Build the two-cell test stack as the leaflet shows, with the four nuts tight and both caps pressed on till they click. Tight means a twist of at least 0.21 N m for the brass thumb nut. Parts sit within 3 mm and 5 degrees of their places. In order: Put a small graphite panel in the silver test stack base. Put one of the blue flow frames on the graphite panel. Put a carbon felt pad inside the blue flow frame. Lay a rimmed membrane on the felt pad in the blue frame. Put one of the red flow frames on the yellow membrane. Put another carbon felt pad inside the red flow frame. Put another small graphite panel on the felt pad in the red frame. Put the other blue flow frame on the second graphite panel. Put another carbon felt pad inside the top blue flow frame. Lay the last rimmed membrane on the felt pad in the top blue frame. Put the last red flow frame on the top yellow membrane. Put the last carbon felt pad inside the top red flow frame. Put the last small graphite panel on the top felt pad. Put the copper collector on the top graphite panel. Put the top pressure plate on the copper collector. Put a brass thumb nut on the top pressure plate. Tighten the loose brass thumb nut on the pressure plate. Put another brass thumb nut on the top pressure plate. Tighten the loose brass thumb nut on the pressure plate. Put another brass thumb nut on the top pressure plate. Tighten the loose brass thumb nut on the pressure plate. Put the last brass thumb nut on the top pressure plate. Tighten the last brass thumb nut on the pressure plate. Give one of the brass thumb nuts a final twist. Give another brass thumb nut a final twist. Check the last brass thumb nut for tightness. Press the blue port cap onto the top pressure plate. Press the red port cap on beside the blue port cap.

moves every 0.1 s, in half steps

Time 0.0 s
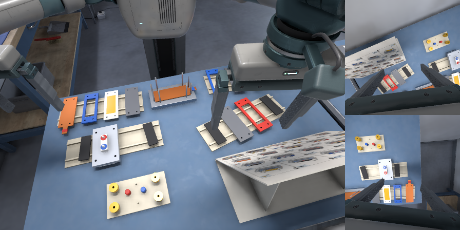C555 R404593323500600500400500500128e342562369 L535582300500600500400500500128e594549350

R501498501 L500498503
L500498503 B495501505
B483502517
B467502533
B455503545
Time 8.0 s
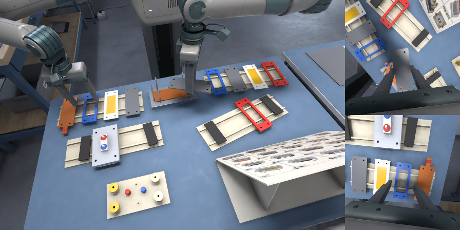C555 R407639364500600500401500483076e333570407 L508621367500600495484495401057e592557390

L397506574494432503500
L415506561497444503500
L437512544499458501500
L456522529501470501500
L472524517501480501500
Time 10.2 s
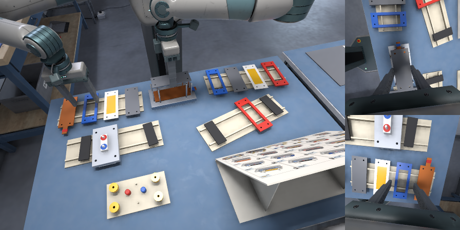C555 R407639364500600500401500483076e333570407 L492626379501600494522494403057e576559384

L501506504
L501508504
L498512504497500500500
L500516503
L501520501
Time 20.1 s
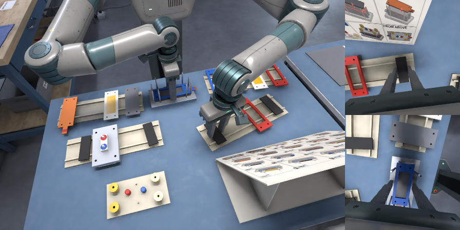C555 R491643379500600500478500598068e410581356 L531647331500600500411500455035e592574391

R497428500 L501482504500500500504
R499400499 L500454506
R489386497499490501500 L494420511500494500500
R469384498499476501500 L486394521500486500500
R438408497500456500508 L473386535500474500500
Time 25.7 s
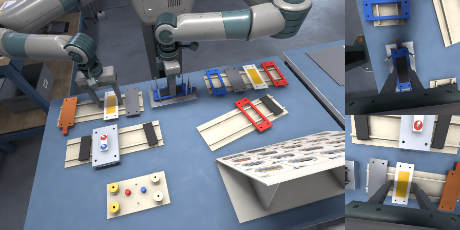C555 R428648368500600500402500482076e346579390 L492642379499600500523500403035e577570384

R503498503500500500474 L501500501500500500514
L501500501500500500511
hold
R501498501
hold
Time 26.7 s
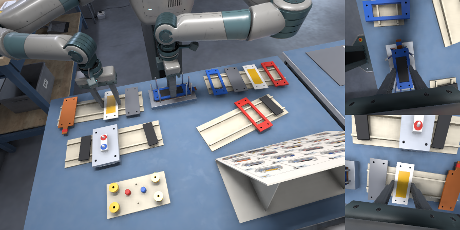C555 R428647368500600500402500482057e346579390 L492641379500600500523500403046e576570384

R510428505499506501500 L503424503e500446497
R522402507500514500500 L507394505500502500500
R545390511500528500500 L527388500500512500530
R566396516500544500500 L556402487500526500500
R591416520500560500500e580466422 L588438472500542500500
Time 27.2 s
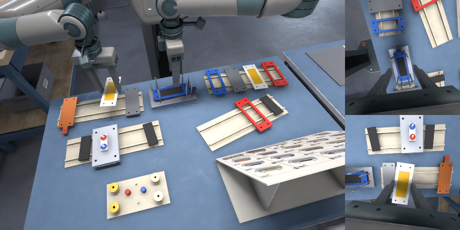C555 R436627370500600499400500501057e352572384 L497621378500600500513500401076e580557385

R611442521500574497500e598474417 L608476462500554500500
R622464519502582496500e609482418 L620508457501560499500
R627480518500586494500 L624528455501560499500
R628488519497588494500 L627534455499560499500
R631494522495590494500 L628534457499562499500
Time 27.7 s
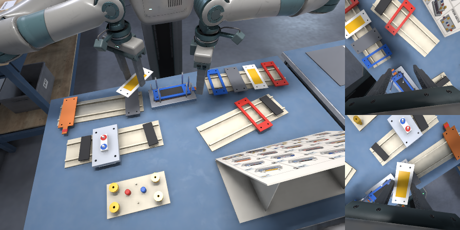C555 R462620373502600498419502559057e375568366 L523624368500600501470500405076e601560395

R630496525495590494500 L627532458499562499500
R625496525495588494500 L625530460499562499500
R611500521495578494500e626492464 L621530461500562500500
R590508519496564496500e600496474 L621530461499562499500
R567516515497548497500 L621530458499562499500e549516548
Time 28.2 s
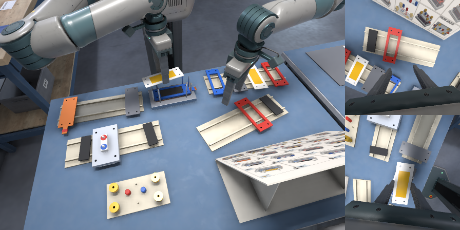C555 R486621378502600493465507593057e404566356 L550631359500600501430500428076e617565408

R547522514500536497500 L620536457499560499500e543516545
R529518509501522499500 L608536459499554499500
R514514506500512500500 L585542469499542499500
L556534482499528499500
L527520491
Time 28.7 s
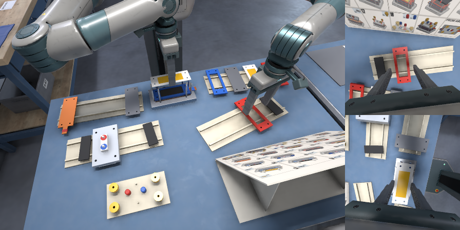C555 R492624379501600493478507597057e412568354 L569639351500600501411500455076e624568416

hold
hold
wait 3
R497498503 L497496500
R494498503 L494496500
hold
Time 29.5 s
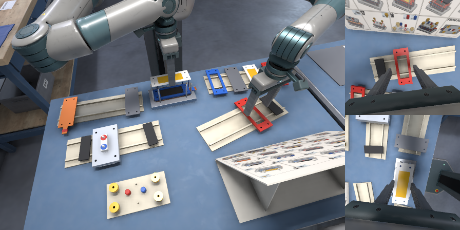C555 R491624379501600493478507597057e412568354 L570639351500600500410500455076e625569416

hold
hold
hold
R503504500
R504508499
R504512499
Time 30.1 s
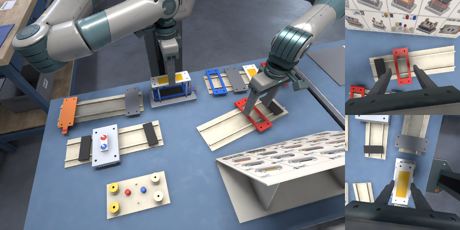C555 R492625379501600493478507597057e412568355 L570639351500600500410500455076e624569416

R503510500
R501508501
R500506503
R500506506
R500508506
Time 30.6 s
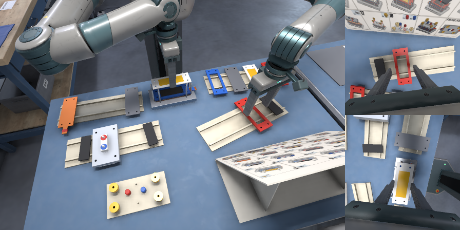C555 R492627379501600493478507597057e412570355 L570639351500600500410500455076e624569416

R500514503
R499520501501500499500
R499528501503500500500
R497534500506500500500
R497540503506500500500
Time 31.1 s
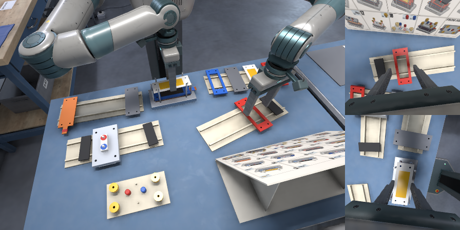C555 R492633379501600495478505597057e412574355 L569639351500600500410500455076e624569416

R499544501507500502500 L499502501
R499542501507500502500 L497516503
R499538501507500502500 L494532503
R500530503 L494540503
R501520501 L497540500
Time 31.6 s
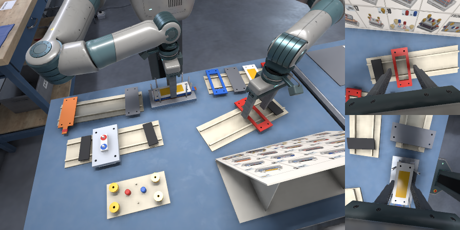C555 R492641379500600500478500598057e411580356 L569645351500600500410500455076e624571416

L500528500
hold
R501502501
hold
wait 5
R500502503500500497514 L500498500500500500471
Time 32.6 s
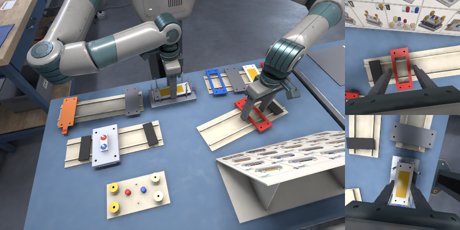C555 R492642379499600500478500598057e411581356 L569648351500600500410500455076e624573416

R500502503500500497511
hold
hold
R499484501 L497484503
R497460500 L496456504
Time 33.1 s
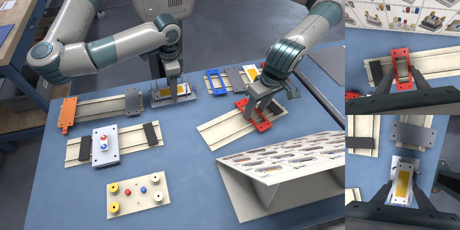C555 R492642379500600500478500598071e411581356 L569647351500600500410500455057e624573416

R496428501 L487420506500494500500
R496400504 L471390513500488500500
R481388503500488500500 L448384520500476500500
R459394497501472501500 L421392529501464499500
R430424488501452501508e427440512 L400420536500452500500e459454461
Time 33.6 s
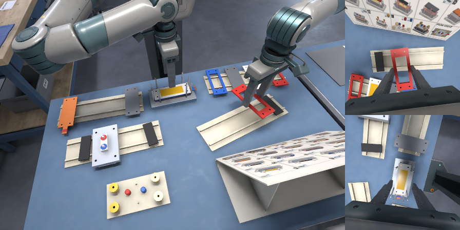C555 R490623379500600500472500596068e409569355 L562627353500600500417500445057e622563413

R403466482500434500500e396468522 L383452544500444503500
R385498480500422500500 L376478550500440503500
R376514480500416500500 L371490552498438504500
R374524479500416503500 L369496551497436503500
R375526481500414503500 L366492548496434504500
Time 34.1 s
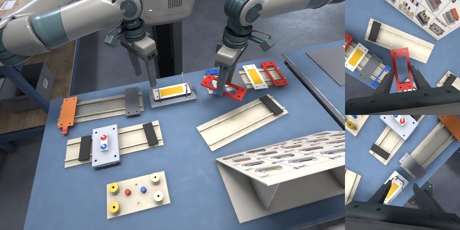C555 R466621374501600500426501567076e383567362 L536621363500600498448498414057e611558403

R376524482500414503500e373518569 L365488547496434504500
R378524481500414500500e376514577 L366490546496436504500e404492436
R378526481500416500500e382510585 L369494546496436501500
R379532483499418501500 L373500545496436501500
R393534483499428501500 L387502542496442501500
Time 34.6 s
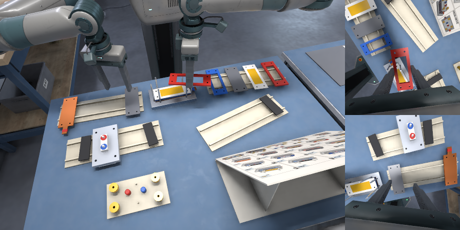C555 R440627369501600500400501510076e356570379 L507620372501600494494495400057e590555389

R418536490499442501500 L410508535497452503500
R448530496500462503500 L435514529499464501500
R476516500 L455522522500474503500
L472520514499484501500
L487514509
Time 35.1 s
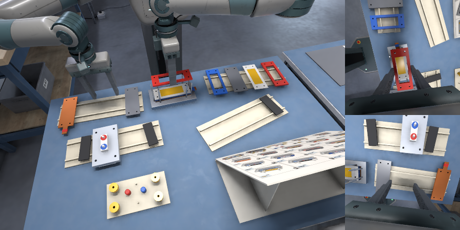C555 R428633368500600500402500482076e347572389 L492623378502600493521493402057e576556384

hold
hold
R501498501
hold
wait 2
R504498504
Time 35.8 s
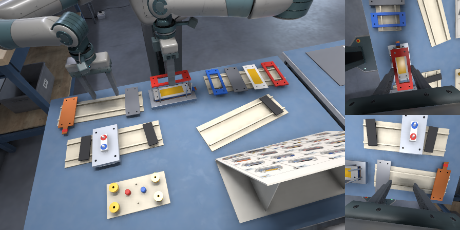C555 R428633368500600500402500482076e347572389 L491624378502600493522493403057e575556383

R506498503 L503498503
R506498503
hold
hold
hold
L503502503
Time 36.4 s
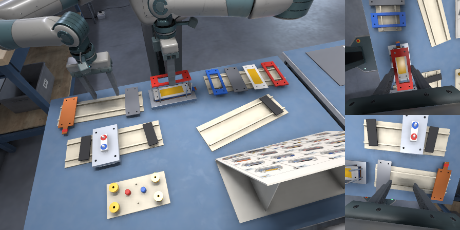C555 R428633368500600500402500482076e347572388 L491624378502600493522493403057e575556383

L503508503
L503512503
L503512503
L503508503
L501504504
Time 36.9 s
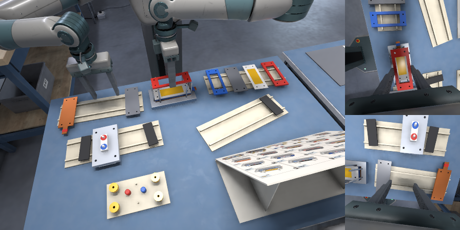C555 R428633368500600500402500482076e347572388 L492627378502600493522493403057e575558383

L501506504
L501510504
L501516504
L503520503501498501500
L503526503504500502500
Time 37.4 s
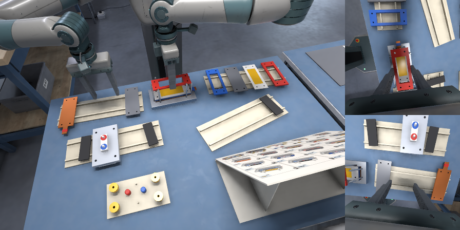C555 R428633368500600500402500482076e347572388 L492630379501600493522493403057e575560383

L503532503507500502500
L503534503507500502500
L504536504507500502500
L504538504507500502500
L504538504
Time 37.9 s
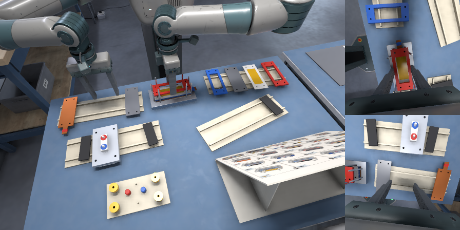C555 R428633368500600500402500482076e347572388 L492638379500600499522499403057e576566383

L504532504506500500500
L504522504503500500500
L505512506
hold
hold
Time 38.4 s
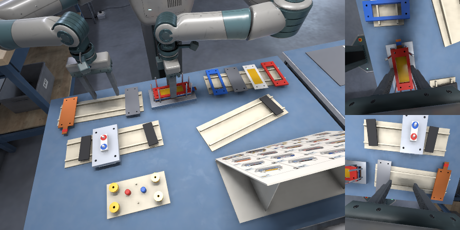C555 R428633368500600500402500482076e347572388 L492641379499600500522500403057e577570384

L504502504500500500515
L504502504500500500511
hold
hold
L500492503
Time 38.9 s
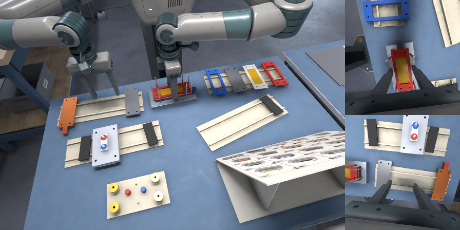C555 R429633368499600500402500482076e347572388 L492642379500600500522500403068e577570384

L499468501
L499436501
L504400502
L518380502500506500486
L553394496501518499500
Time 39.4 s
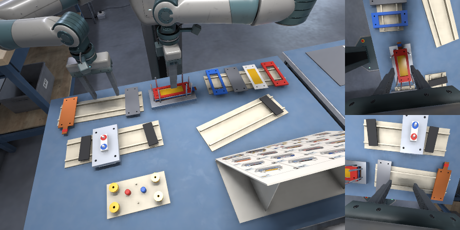C555 R428633368500600500402500482076e347572388 L493625379499600500520500402054e578561384

L588426488501532499500
L619470479501544499500e604486546
L632502476500550500500
L634520476500552500500
L636526477500554500500
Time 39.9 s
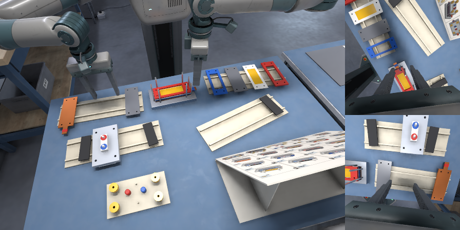C555 R429633368500600500402500482076e347572388 L519621374499600500487500401054e599558394

L636524477500554500500
L636524480499554499500
L637524479499554499500
L636526477500554497500
L636526474501552499500e571512573
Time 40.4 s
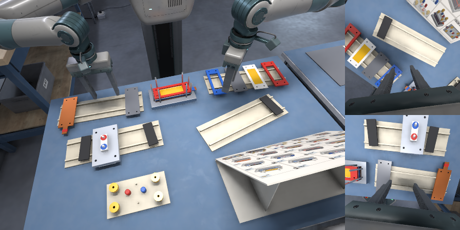C555 R429633368500600500402500482076e347572388 L548627369500600501449500414054e620563410

L636526474499552499500
L636524472499554499500
L636524474499554499500
L634528476499554499500
L629532478499550499500
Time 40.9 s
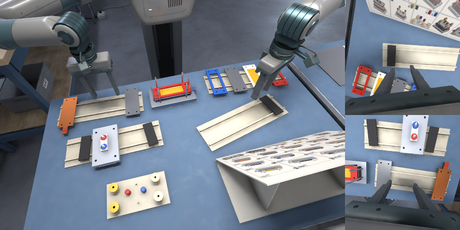C555 R429633368500600500402500482076e347572388 L577633363500600501420500440054e632566426

L607538484499542499500
L580538490499530499500
L547528495499518499500
L523514498
hold
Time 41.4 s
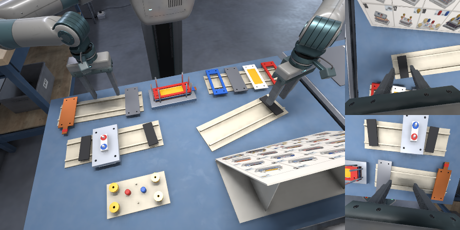C555 R429633368499600500402499482076e347572388 L591639361500600500410500456054e636569433

hold
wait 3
L497498503
L496498501
hold
hold
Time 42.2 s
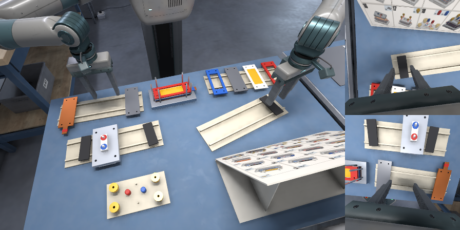C555 R429633368499600500402499482076e347572388 L590639361500600500410500455054e636569432

hold
L497514503
L496530504
L496540504
L497538503e496514496
L499524501e495504491
